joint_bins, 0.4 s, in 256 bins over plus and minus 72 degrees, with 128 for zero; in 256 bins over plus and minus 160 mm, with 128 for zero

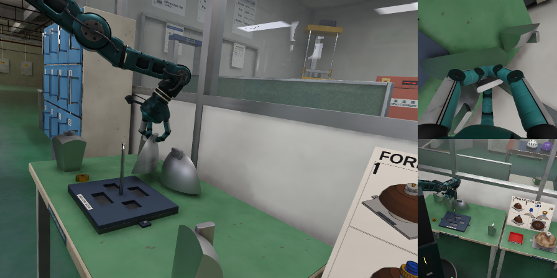R joints 57 50 30 7 -113 -41, 421 -351 159, 45 28 -85, 84 -46 29, 8, tips 0 -4 150, 3 2 151, -26 15 152. Torso joints 811. Base. Camera -447 -681 334, 97 14 -18, 16 -98 11

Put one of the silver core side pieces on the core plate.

145 123 142 109 129 64 59 128 128 128 128 128 128 128 128 128 128 128 128 128
